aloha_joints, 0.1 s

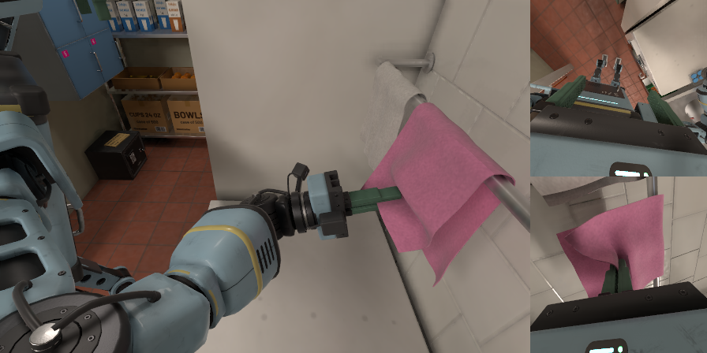R joints 16 97 -20 115 -25 -76 26, 479 -634 348, 69 -67 27, -19 19 96, 2. L joints 159 0 -85 68 -39 110 -100, 297 -51 561, 0 -1 -100, 1 -100 1, 110. Torso joints 482. Camera 141 -718 633, 51 57 -64, 74 -68 -1
[2.778, 0.007, -1.489, 1.194, -0.684, 1.917, -1.737, 1.00, 0.276, 1.688, -0.341, 2.004, -0.433, -1.330, 0.460, 0.02, 0.482]

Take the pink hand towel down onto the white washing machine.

[2.779, 0.007, -1.488, 1.196, -0.684, 1.915, -1.734, 1.00, 0.480, 1.915, -0.476, 2.191, -0.018, -1.297, 0.429, 0.00, 0.482]
